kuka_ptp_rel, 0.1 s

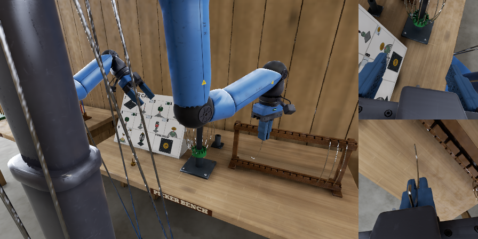R joints 33 -3 108 0 -105 -84, 362 -400 967, 0 0 -100, 77 -63 0, 6. L joints 4 -14 124 44 -104 -75, 354 83 1056, 6 -67 -74, -100 -9 0, 94. Torso joints 841. Base. Camera -331 -381 1309, 84 38 -40, 40 -92 -3

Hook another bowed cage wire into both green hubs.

R: PTP_REL {A1 -2.24, A2 -1.06, A3 1.50, A4 -0.16, A5 -0.40, A6 -1.84}
R: GRIP(0.0)
